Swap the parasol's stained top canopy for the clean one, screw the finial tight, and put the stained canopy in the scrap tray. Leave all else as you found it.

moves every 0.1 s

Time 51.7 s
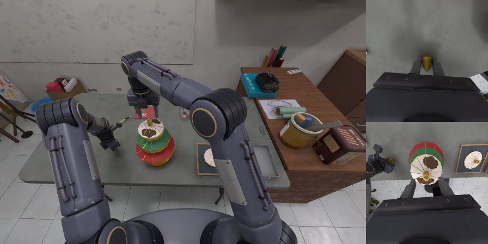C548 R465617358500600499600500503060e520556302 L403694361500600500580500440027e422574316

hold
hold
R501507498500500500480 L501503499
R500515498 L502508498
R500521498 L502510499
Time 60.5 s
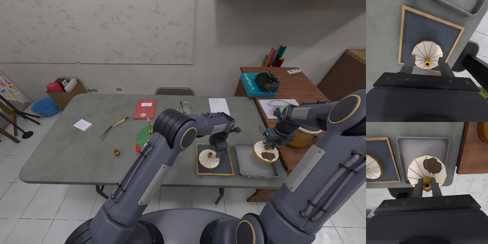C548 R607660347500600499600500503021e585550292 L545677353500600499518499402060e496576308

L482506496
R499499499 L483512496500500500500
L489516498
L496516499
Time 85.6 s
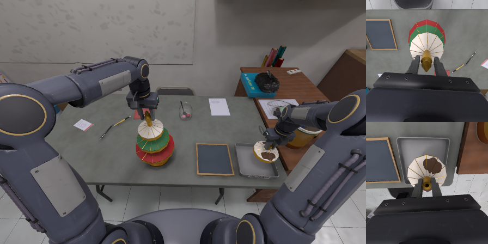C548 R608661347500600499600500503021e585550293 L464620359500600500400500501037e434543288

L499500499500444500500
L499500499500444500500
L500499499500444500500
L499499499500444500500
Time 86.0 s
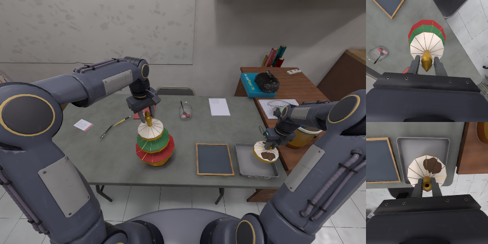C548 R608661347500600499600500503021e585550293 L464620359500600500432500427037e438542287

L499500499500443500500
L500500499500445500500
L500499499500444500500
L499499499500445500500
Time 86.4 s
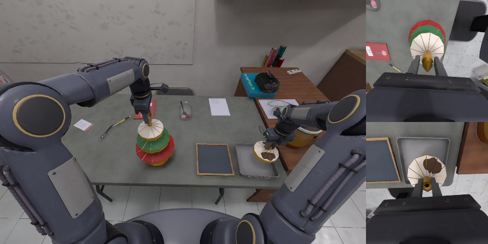C548 R608661347500600499600500503021e585550293 L463620359500600500511500401037e442540286

L499500499500445500500
L499500499500444500500
L499500498500449501500
L499500498500468501500
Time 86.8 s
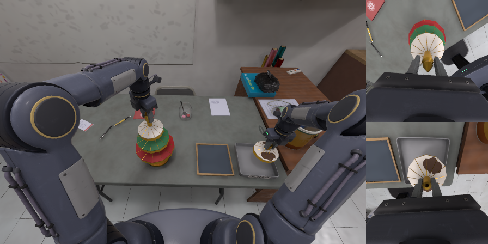C548 R608661347500600499600500503021e585550293 L463620359500600499579500439037e447540285

L500499499500488500500
L499499499
L499500499500500500464
hold
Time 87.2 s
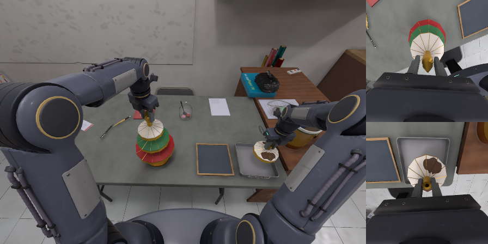C548 R608661347500600499600500503021e585550293 L463620359500600499585500448037e448539285

L499499499
hold
hold
hold
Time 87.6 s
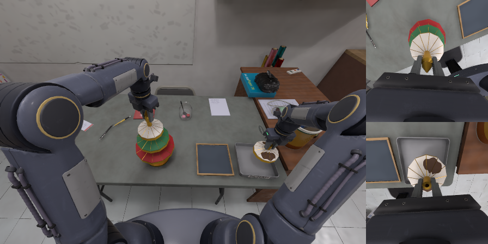C548 R608661347500600499600500503021e585550293 L463620359500600499585500448027e448539285

hold
hold
L498499499501523500500
L498499499501547499500
L498499499500556499500
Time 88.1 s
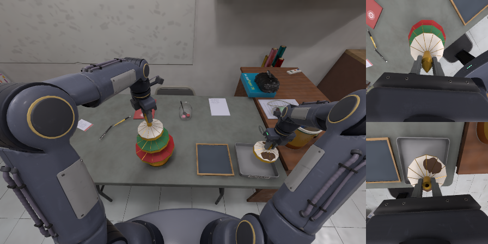C548 R608661347500600499600500503021e585550293 L463620359500600500555500416027e446540285

L498499499500557500500
L499499499500556500500
L499499499500556500500
L498499500500556500500
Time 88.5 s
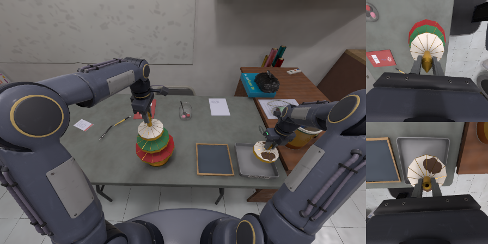C548 R608661347500600499600500503021e585550293 L464620359500600500475500403027e441541286

L498499500500555500500
L498499500500556500500
L498499499500556500500
L498499499500556500500e487505505
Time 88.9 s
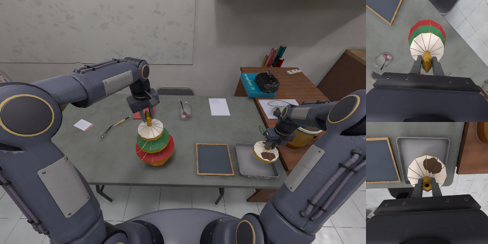C548 R608661347500600499600500503021e585550293 L464620359500600500411500455027e437542287

L498499499500556500500
L499499499500555500500
L499499499500555500500
L499499499500556500500
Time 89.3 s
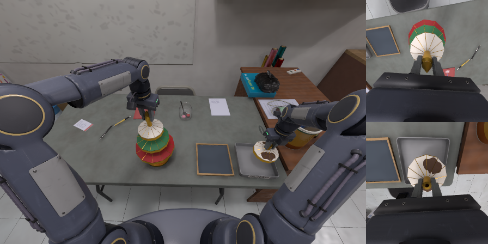C548 R608661347500600499600500503021e585550293 L464620358500600500406500535027e432543288

L499499499500557500500
L499499499500556500500
L499499499500555500500
L499499499500556500500
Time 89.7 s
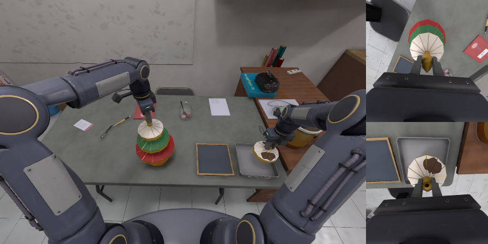C548 R608661347500600499600500503021e585550292 L464620358500600500465500594027e428545290

L499499499500555500500
L499499499500555500500
L499499499500557500500
L499499499500556500500
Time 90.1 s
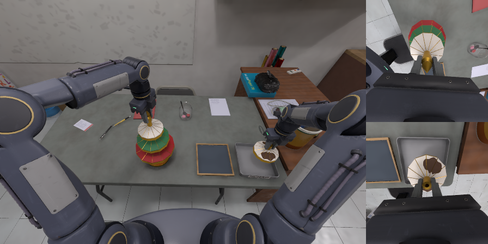C548 R608661347500600499600500503021e585550292 L464620358500600500546500589027e425547292

L499499499500555500500
L499499499500555500500
L499499499500556500500
L499499499500556500500
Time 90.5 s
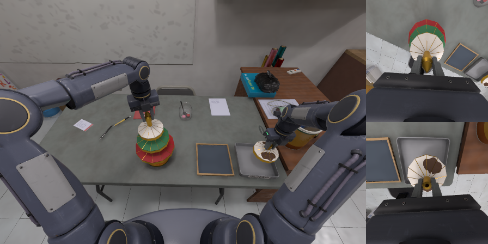C548 R608661347500600499600500503021e585550292 L464620358500600500597500525027e421550293

L499499499500553500514e489509507
L499499499500532500509
hold
hold
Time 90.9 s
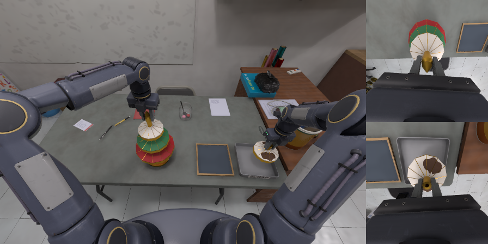C548 R608661347500600499600500503021e585550293 L463621358500600500599500486035e418553295

hold
hold
L500500498500496500500
L500500498500477500500
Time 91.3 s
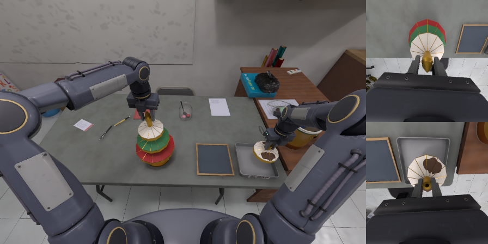C548 R608661347500600499600500503021e585550293 L464621358500600500600500493036e419552295

L499500499500456500500
L499499499500446500500
L500499499500444500500
L500499499500445500500
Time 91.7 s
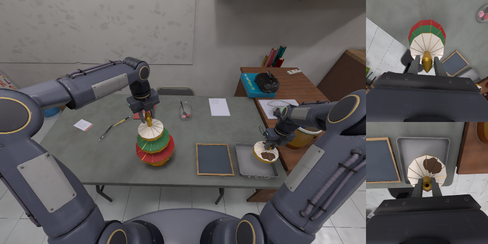C548 R608661347500600499600500503021e585550293 L464621358500600499575500566036e422550293

L499499499500443500500
L499499499500444500500
L500499499500444500500
L500499499500445501500
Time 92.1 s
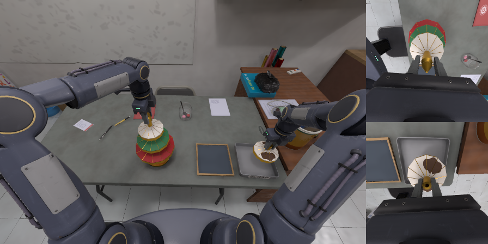C548 R608661347500600499600500503021e585550293 L464621358500600499501500600036e426547291

L500499499500443501500
L499499499500444500500
L499500499500443500500
L499500498500445500500
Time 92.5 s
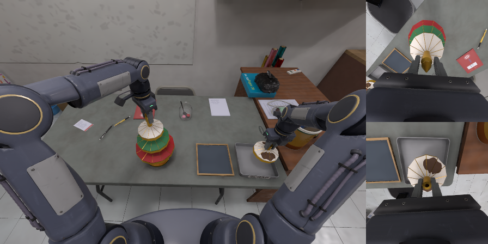C548 R608661347500600499600500503021e585550293 L464621358500600500426500567036e430545290

L499499499500445500500
L499498499500444500500
L499499499500444500500
L500499499500444500500
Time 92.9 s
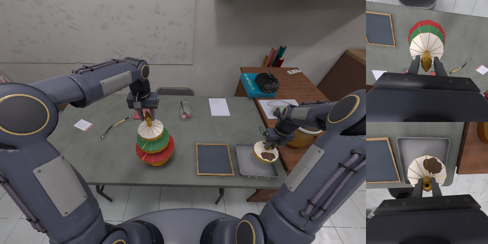C548 R608661347500600499600500503021e585550293 L464620359500600500400500491036e434543288

L500500499500444500500
L500500499500444500500e507499499
L499500499500445500500
L499499499500445500500
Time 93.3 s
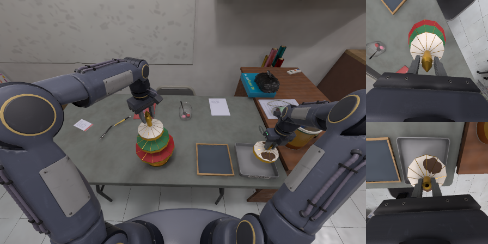C548 R608661347500600499600500503021e585550293 L464620359500600500441500419036e438542287

L500499499500444500500
L500499499500445500500
L499499499500444501500
L499500498500444501500
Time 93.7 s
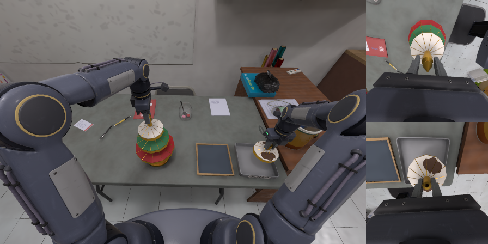C548 R608661347500600499600500503021e585550293 L463620359500600500520500402036e442540286

L500500498500444500500
L500500498501443500500
L499499499500448500500
L499499499500468500500
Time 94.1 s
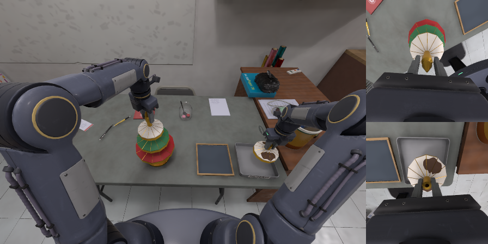C548 R608661347500600499600500503021e585550293 L463620359500600499583500444036e447539285

L499499499500488500500
hold
L499500499500500500464
hold
hold
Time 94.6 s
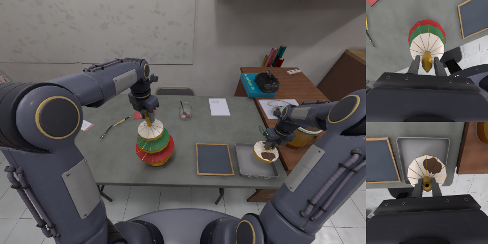C548 R608661347500600499600500503021e585550293 L463620358500600499585500448036e448539285

hold
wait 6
L498499499
hold
hold
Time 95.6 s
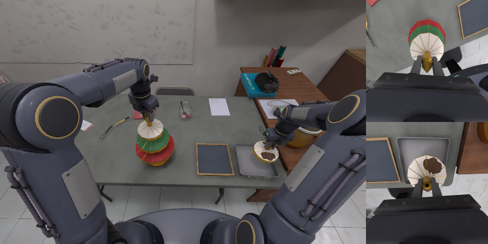C548 R608661347500600499600500503021e585550293 L463620358500600499585500448027e448539285

L498499499500524500500
L498499499500547500500
L498499499501556500500
L498499499500556500500
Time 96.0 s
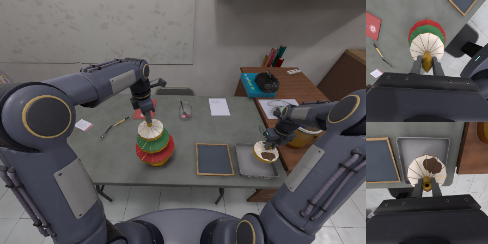C548 R608661347500600499600500503021e585550293 L463620359500600500537500407027e445540285

L498499499500557500500
L498499499500557500500
L498499499500556500500
L499499499500556500500
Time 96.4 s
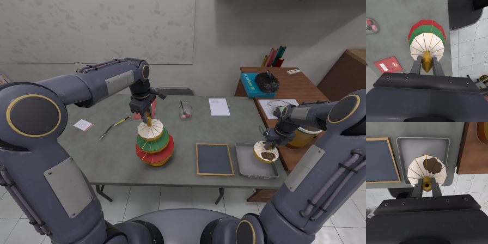C548 R608661347500600499600500503021e585550293 L464620359500600500455500411027e440541286

L499499499500556500500
L498499499500556500500
L498499499500556500500
L498499499500557500500
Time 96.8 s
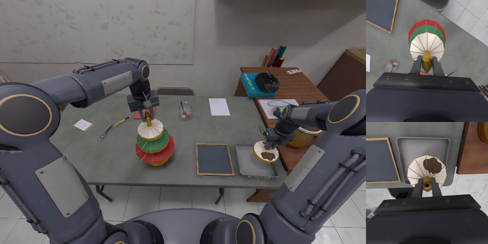C548 R608661347500600499600500503021e585550293 L464621359500600500403500474027e436542287

L498499499500556500500
L498499499500555500500e488506506
L499499499500555500500
L499499499500556500500
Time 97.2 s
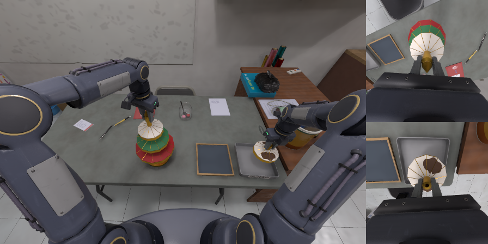C548 R608661347500600499600500503021e585550293 L464621358500600500411500545027e431544289

L499499499500557500500
L498499499500557500500
L498499499500556500500
L499499499500556500500
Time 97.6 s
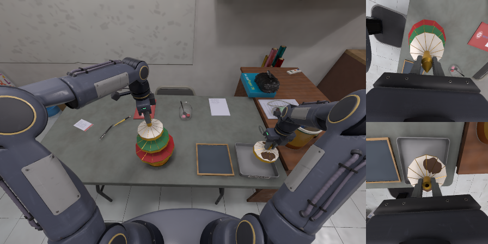C548 R608661347500600499600500503021e585550293 L464621358501600500484500599027e427546290

L499499499500555501500
L499499499500557501500
L499499499500557500500
L499499499500555500500
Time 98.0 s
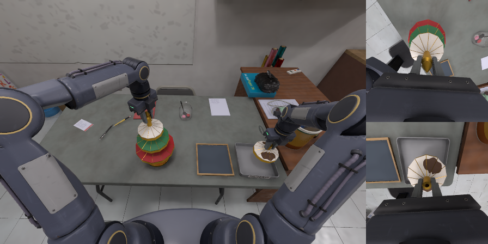C548 R608661347500600499600500503021e585550293 L463621358500600500563500578027e424548292

L499499499500556500500
L499499499500555500500
L499500499500556500500
L499500499500553500514
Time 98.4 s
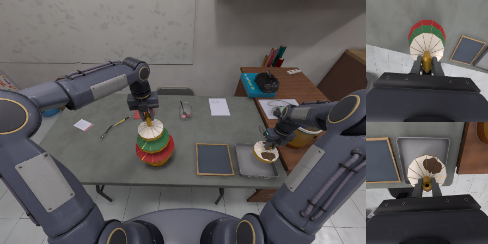C548 R608661347500600499600500503021e585550293 L463621358500600500600500506027e420551294

L498500499500532500509
L498500499500512500500
hold
L500499498500496500500
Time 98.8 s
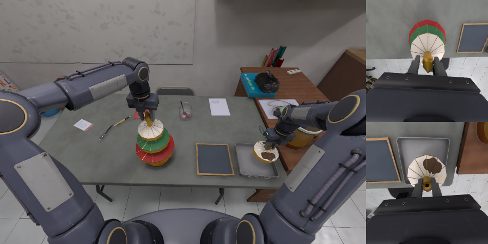C548 R608661347500600499600500503021e585550292 L463621358500600500599500487036e419552294

L501499498500477500500
L500499498500456500500
L500499499500446500500e506496498
L499499499500444500500
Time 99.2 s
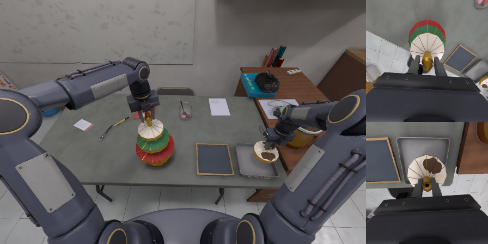C548 R608661347500600499600500503021e585550293 L463621358500600500587500549036e421550293

L499500499500444500500
L500499499500444500500
L500499499500445500500
L499499499500443500500
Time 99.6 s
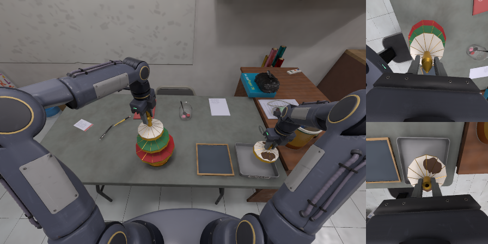C548 R608661347500600499600500503021e585550293 L464621358500600500522500598036e425548292

L499499499500443500500
L499499499500444500500
L500499499500444500500
L500499499500444500500
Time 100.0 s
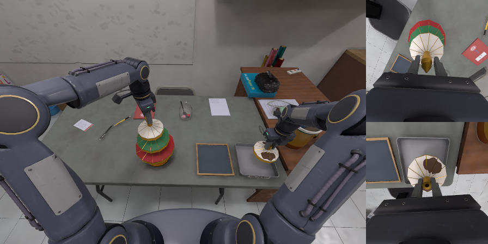C548 R608661347500600499600500503021e585550293 L464621358500600500442500582036e429545290

L499500499500445500500
L499500499500447500500
L499499499500467500500
L499499499500489500500
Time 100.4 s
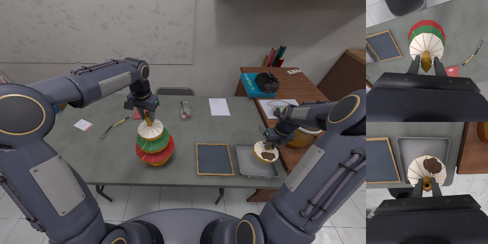C548 R608661347500600499600500503021e585550293 L464621358500600500406500534036e432544289

hold
L499500499500500500464
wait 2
L500499499
hold
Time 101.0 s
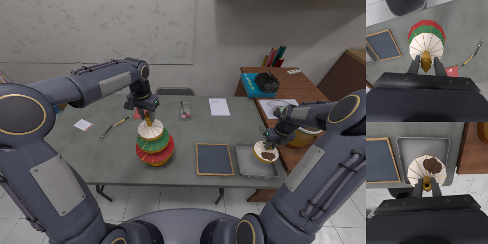C548 R608661347500600499600500503021e585550293 L464621359500600500406500533034e432544289

hold
hold
hold
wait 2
L498499499500523500500
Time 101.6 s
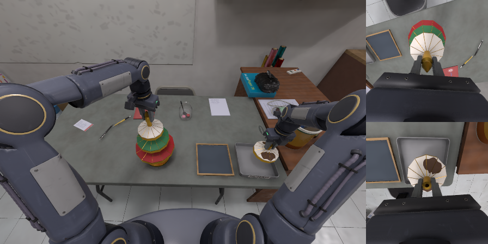C548 R608661347500600499600500503021e585550293 L464621358500600500406500534027e432544289

L498499499500547500500
L498500499500556500500
L498500499500556499500
L498500499500557500500
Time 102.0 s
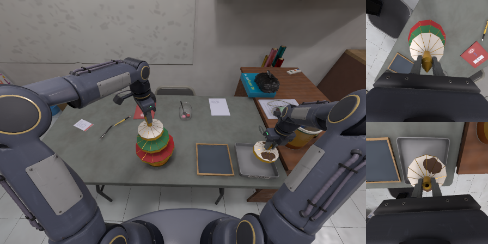C548 R608661347500600499600500503021e585550293 L464621358500600500445500584027e429545290

L498500499500556500500
L499499499500556500500
L499499499500556500500
L499499499500556500500e488508507
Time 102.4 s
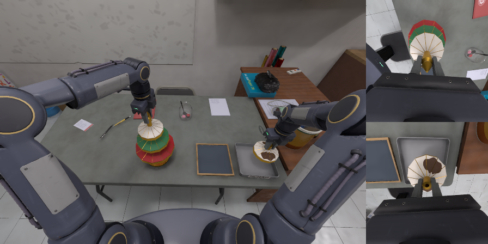C548 R608661347500600499600500503021e585550293 L464621358500600500536500593027e425547291

L498499499500555500500
L498499499499555500500
L498499499499556500500
L498499499500555500500
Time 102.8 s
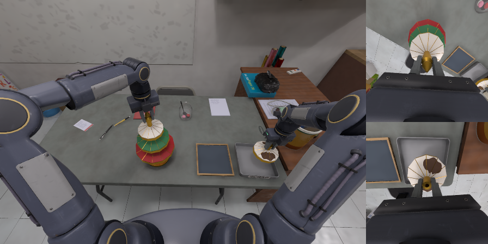C548 R608661347500600499600500503021e585550293 L464621358500600500589500545027e421551294

L498499499500552500514
L499499499500532500509
L499499499500513500500
hold
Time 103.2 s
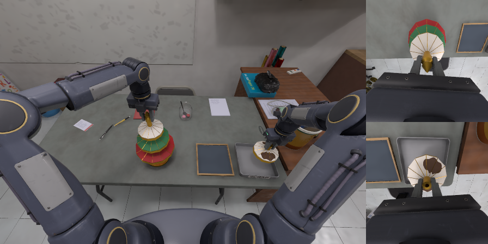C548 R608661347500600499600500503021e585550293 L463621358500600500599500486035e418553295

hold
hold
L500500499500496500500
L500500499500476500500
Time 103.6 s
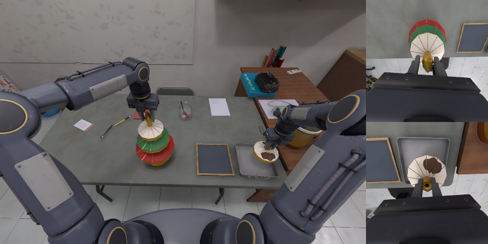C548 R608661347500600499600500503021e585550293 L463621358500600499599500488036e419553295

L499500499500455500500
L499499499501446500500
L499499499500444500500
L500499499500444500500
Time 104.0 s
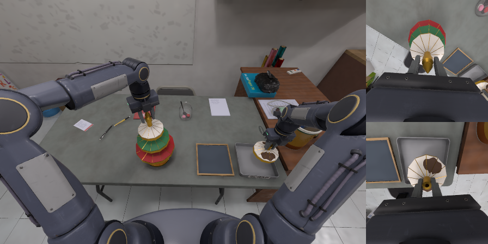C548 R608661347500600499600500503021e585550293 L463621358500600500587500549036e422550293

L500499499500444500500
L499499498500444500500
L499499498500444500500
L500499499500445500500
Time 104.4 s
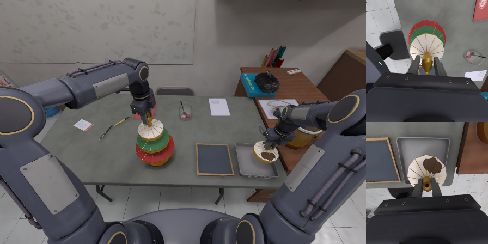C548 R608661347500600499600500503021e585550293 L463621358500600500512500599036e426547291

L500500499500443500500
L499500499500444500500
L499499499500445500500
L500499499500444500500
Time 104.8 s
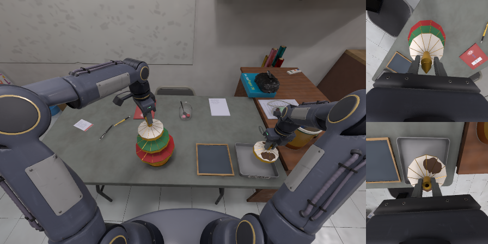C548 R608661347500600499600500503021e585550293 L464621358500600500434500575036e430545289

L500499499500444500500
L499499499500445500500
L499499499500445500500
L499499499500444500500
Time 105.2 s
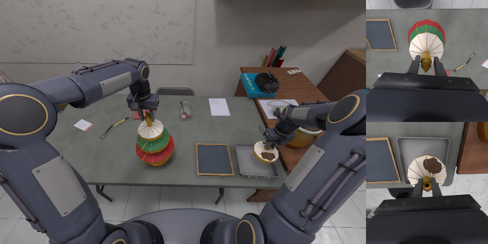C548 R608661347500600499600500503021e585550293 L464621359500600500400500502036e434543288

L500500498500443500500e506499499
L500500498500444500500
L499499499500443500500
L499498499500444500500
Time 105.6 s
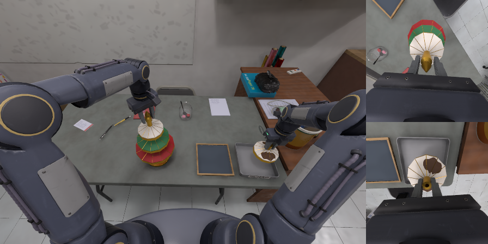C548 R608661347500600499600500503021e585550293 L464621359500600500432500426036e437542287

L499499499500444500500
L499500499500444500500
L500500499501444500500
L500499499501444500500
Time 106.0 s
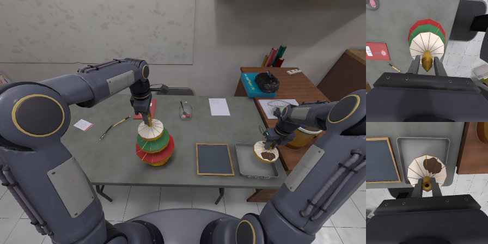C548 R608661347500600499600500503021e585550292 L463621359500600500511500401036e442540286

L499499499500445500500
L499499499500445500500
L499500499500449500500
L499500499500468500500
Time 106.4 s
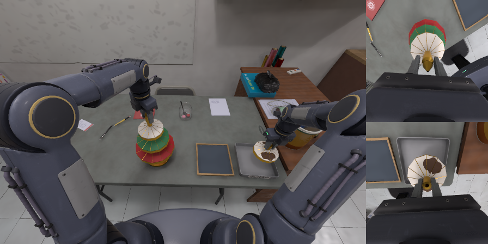C548 R608661347500600499600500503021e585550293 L463621359500600500579500439036e447540285

L499499499500488500500
hold
L499499499500500500464
hold
hold
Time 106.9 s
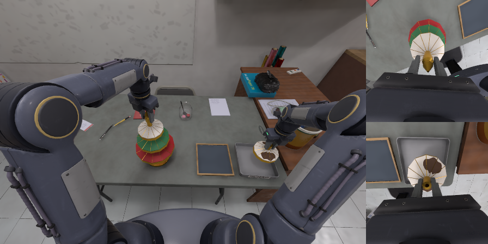C548 R608661347500600499600500503021e585550293 L463621359500600499585500448036e448540285

hold
hold
hold
hold
